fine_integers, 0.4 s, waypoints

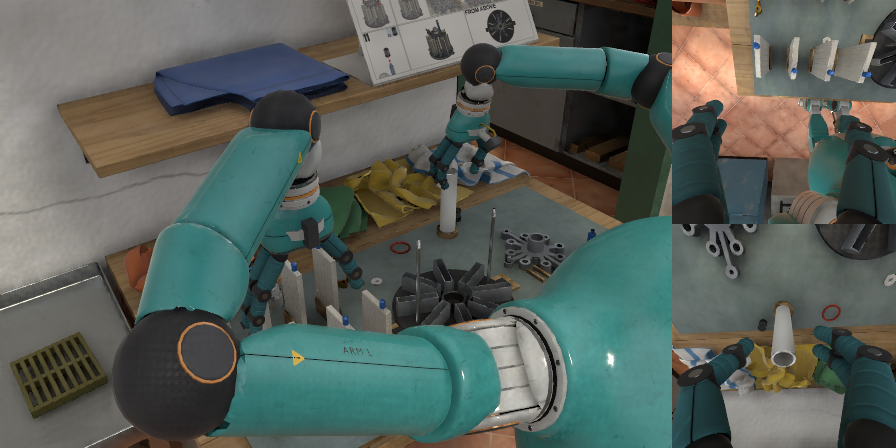R 579 -165 169, 20 0 -98, 0 100 0, 66, tips 0 -43 146, 12 40 146, -12 40 146. L 302 320 263, 0 0 -100, 0 -100 0, 126, tips 0 75 145, 12 -74 147, -12 -74 147. Base. Camera -257 574 753, 74 -41 -53, -51 -86 -6
57938,-16496,16900,-36,29365,9,6592,0,-4272,14567,1151,4029,14649,-1152,4030,14649,30157,31993,26290,31415,-1,-11,12610,0,7512,14545,1151,-7408,14653,-1152,-7408,14653,0,0,0

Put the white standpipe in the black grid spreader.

60611,-16543,13305,-29,29290,20,6621,0,-4340,14557,1151,4071,14651,-1152,4071,14651,30124,31996,26340,31418,-1,4,12610,0,7512,14545,1151,-7408,14653,-1152,-7408,14653,6,-2,0
